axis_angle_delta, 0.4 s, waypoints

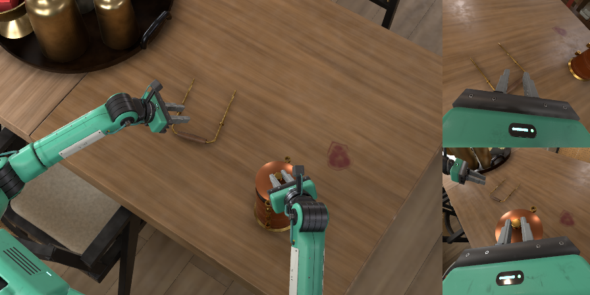R 678 -287 994, 57 60 -56, 73 -69 0, 21. L 786 56 911, 58 -51 -64, -66 -75 0, 30. Camera -92 -575 2714, 40 24 -88, 43 -90 -4

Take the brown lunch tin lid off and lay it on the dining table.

right position: 8.7 -10.2 -0.5; rotation: 0.01 0.01 -1.00 12.4; gripper: 0.0
left position: 0.0 0.0 0.0
